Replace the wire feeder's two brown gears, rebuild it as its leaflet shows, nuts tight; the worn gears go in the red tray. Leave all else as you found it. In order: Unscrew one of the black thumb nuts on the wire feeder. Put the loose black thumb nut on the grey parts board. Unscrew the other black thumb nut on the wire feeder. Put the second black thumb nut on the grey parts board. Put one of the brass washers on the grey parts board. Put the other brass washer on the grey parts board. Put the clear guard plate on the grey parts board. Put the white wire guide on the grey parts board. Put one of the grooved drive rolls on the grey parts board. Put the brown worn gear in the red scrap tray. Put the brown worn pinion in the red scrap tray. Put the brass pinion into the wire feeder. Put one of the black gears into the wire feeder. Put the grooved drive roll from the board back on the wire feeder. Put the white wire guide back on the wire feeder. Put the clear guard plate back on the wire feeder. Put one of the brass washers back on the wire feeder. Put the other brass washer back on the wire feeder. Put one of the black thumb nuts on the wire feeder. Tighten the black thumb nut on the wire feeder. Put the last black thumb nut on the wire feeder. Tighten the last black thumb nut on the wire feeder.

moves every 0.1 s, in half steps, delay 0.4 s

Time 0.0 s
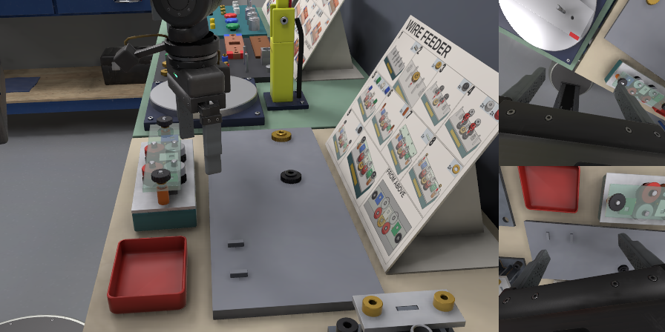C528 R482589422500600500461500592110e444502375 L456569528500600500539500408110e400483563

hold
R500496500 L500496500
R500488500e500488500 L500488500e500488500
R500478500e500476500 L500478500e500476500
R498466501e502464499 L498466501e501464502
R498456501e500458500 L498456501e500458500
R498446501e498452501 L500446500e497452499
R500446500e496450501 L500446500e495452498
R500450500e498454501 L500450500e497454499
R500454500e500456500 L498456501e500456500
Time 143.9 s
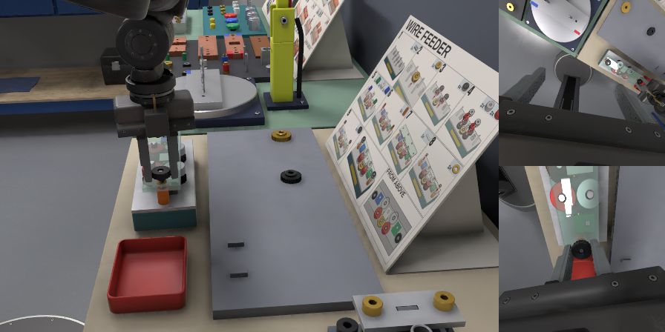C528 R465606435500600500596500528029e468517379 L456519528500600500539500408110e401433564

R500500500500478500500
R500500500500478500500
R500500500500478500500
R500500500500478500500
R500500500500482500500
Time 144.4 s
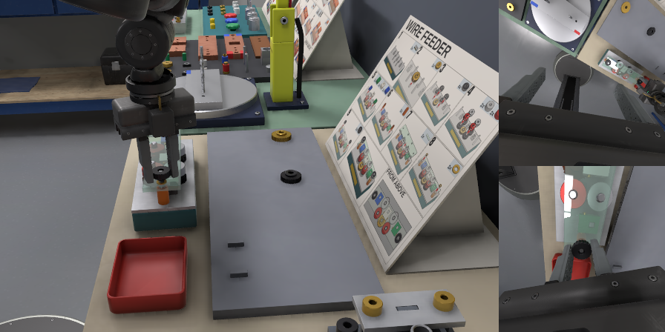C528 R465606435500600500588500547029e468517379 L456519528500600500539500408110e401433564

hold
hold
hold
hold
R500498500
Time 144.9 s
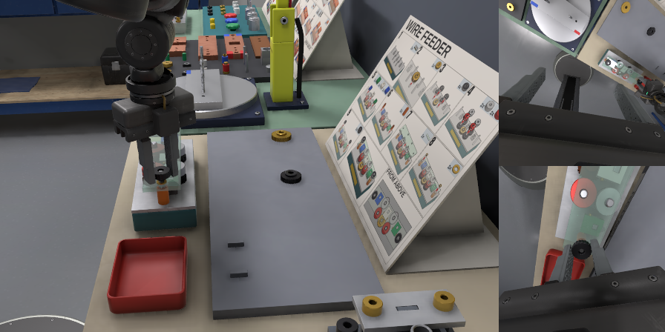C528 R465606435500600500580500561029e468517379 L456519528500600500539500408110e401433564

hold
Re503490503
R500496500
hold
R500500500
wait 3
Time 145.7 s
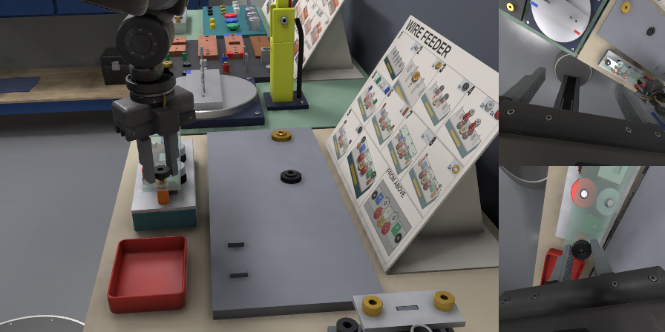C528 R465605435500600500580499560029e468516379 L456519528500600500539500408110e401433564

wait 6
R500500500
hold
hold
R500500500
R500502500
hold
hold
R500500500500500500516
hold
hold
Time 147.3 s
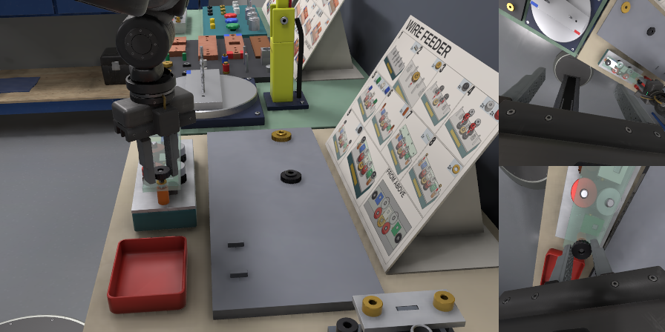C528 R465606435500600500580500560029e468516379 L456519528500600500539500408110e401433564

hold
hold
hold
hold
hold
hold
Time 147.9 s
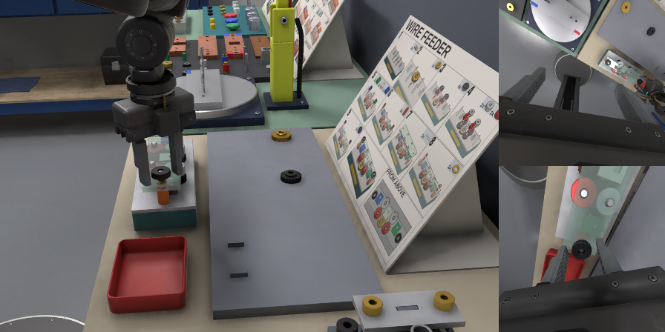C528 R465606435500600500580500560045e468516379 L456519528500600500539500408110e401433564

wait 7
Re503492503
R498498501
hold
R500498500e503490501
hold
hold
hold
R498500501500502500500
R498500501500516500500
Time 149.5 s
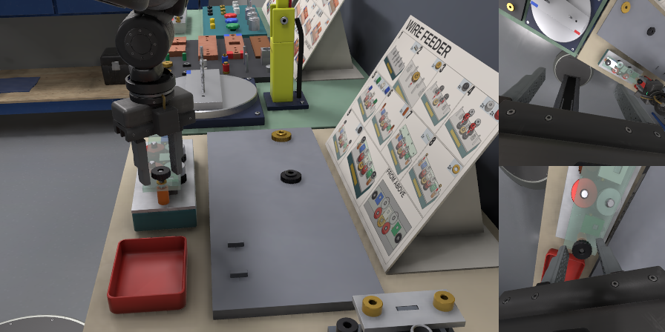C528 R465605435500600500580500560045e469514379 L456519528500600500539500408110e401433563

R499500503500532500500
R501500502500542500500
R500500500500542500500
R500498500500542500500
R500498500500540500500
R500500500500526500500
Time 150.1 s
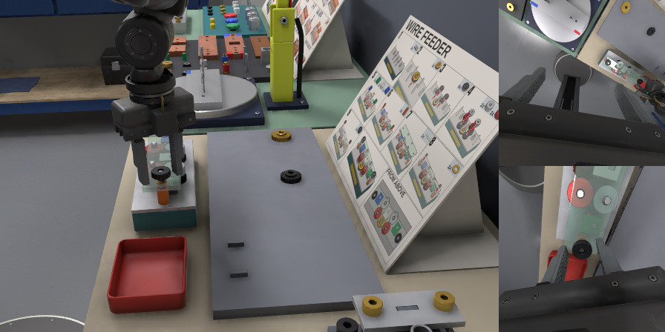C528 R465606436500600500588500548045e469514380 L456519528500600500539500408110e401433563

hold
R498500501
hold
hold
hold
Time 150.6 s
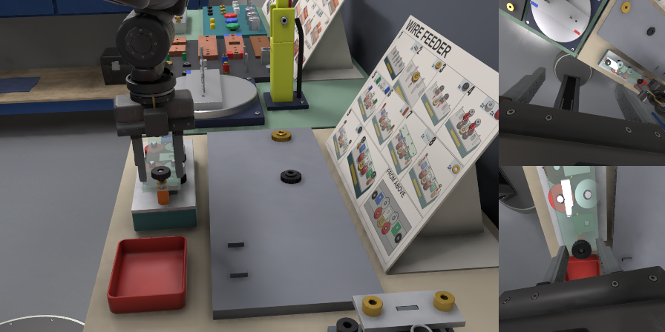C528 R465605436500600500598500519045e469515379 L456519528500600500539500408110e401433563

hold
R501500502500500500497
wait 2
R500500500500500500497
hold
R497498499500500500497
hold
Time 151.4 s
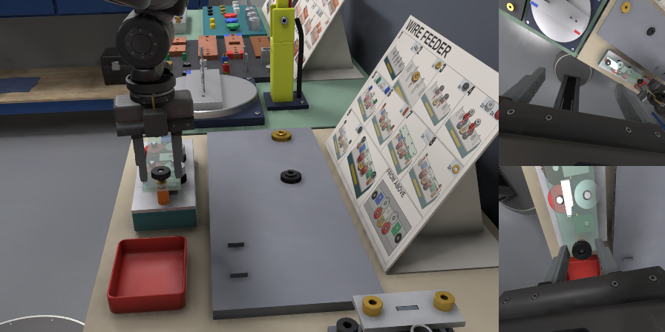C528 R465606436500600500598500519042e469515380 L456519528500600500539500408110e401433563

R500500500500500500497
hold
R500500500500500500497
hold
R500498500500500500497
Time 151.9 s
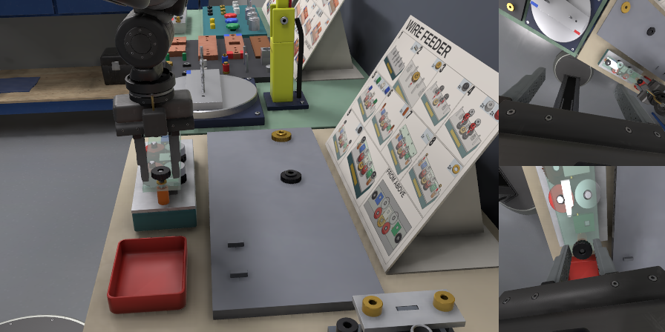C528 R464605436500600500598500519033e469515380 L456519528500600500539500408110e401433563

hold
R500500500500500500497
hold
hold
hold
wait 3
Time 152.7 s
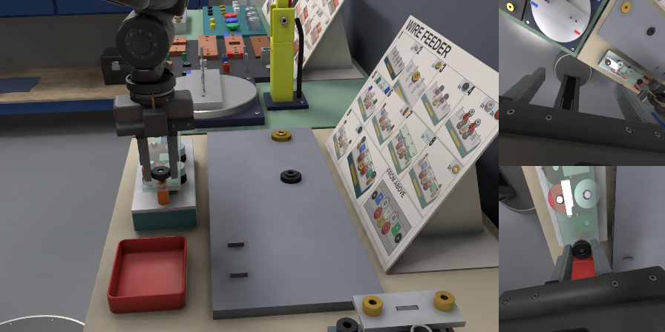C528 R465605436500600500598500519029e469515379 L456519528500600500539500408110e401433563

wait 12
R500500500500484500500
R498500501500454500500
R498500501500432500500
R500500500500424500500
R500498500500422500500
R500498500500422500500
R500500500500438500500
R500500500500468500500
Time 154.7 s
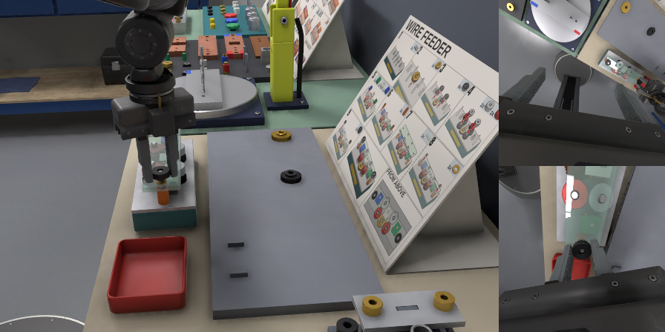C528 R464605436500600501582500557029e469515379 L456519528500600500539500408110e401433563

hold
hold
hold
R500500500500500500500
R500498500
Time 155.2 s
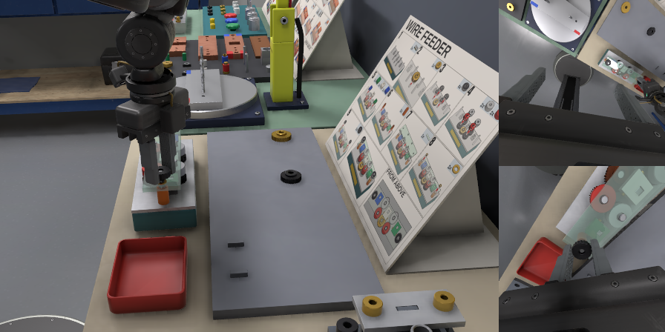C528 R465605436500600501552500586029e469516379 L456519528500600500539500408110e401433563

hold
Re503490503
R500498500
R500496500
hold
Re503490503
R498498501
hold
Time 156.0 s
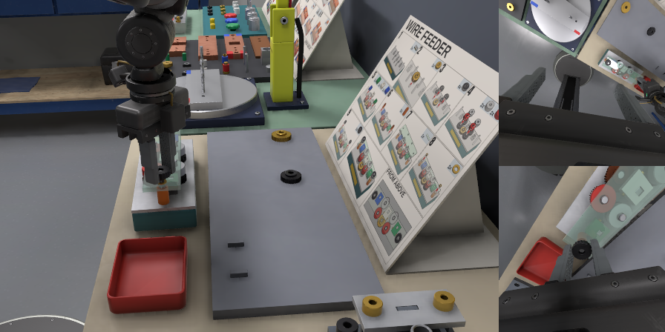C528 R464605436500600501552500586029e469514379 L456519528500600500539500408110e401433563

R500496500
hold
hold
hold
hold
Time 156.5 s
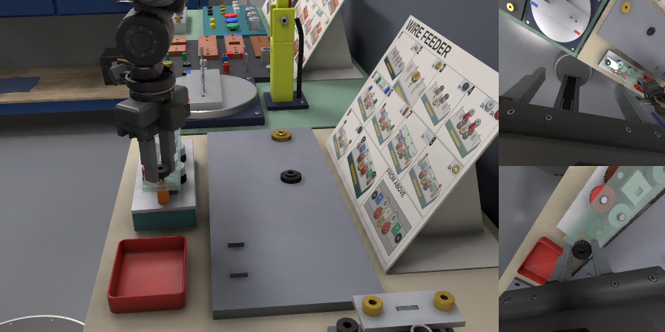C528 R464605436500600501552500586029e469513380 L456519528500600500539500408110e401433563

hold
hold
R500498500500500500490
R500498500500500500490
R500498500500500500490
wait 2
R500490500
R500480500e501482502
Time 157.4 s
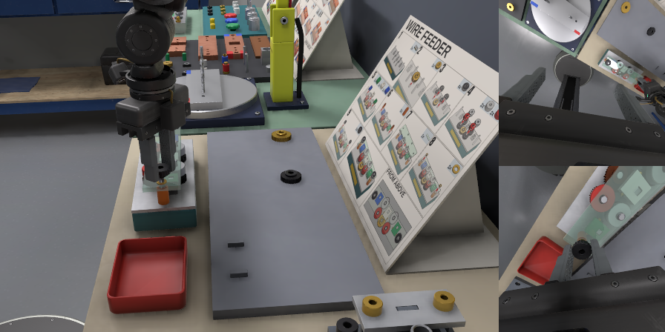C528 R465604435500600501552500586028e469513380 L456519528500600500539500408110e401433563

R504474501500508500500
R513476502500516500500e503472501
R521486499500526500500
R527496499500532500500
R529504498500536500500
R532506499500536500500
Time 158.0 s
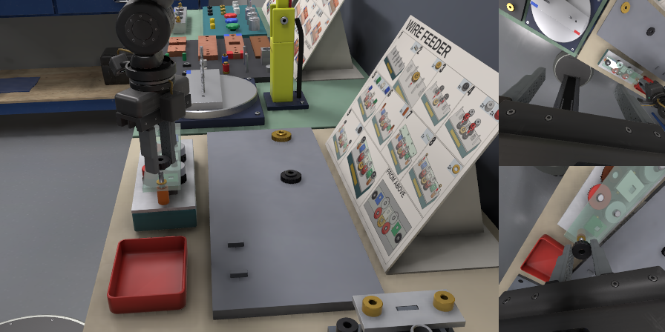C528 R466600435500600501556500583028e469508379 L456519528500600500539500408110e401432564

R532504499499536498500
R530504500499536498500
R530504500500536500500
R530506500500536500500
R531506497500536500500
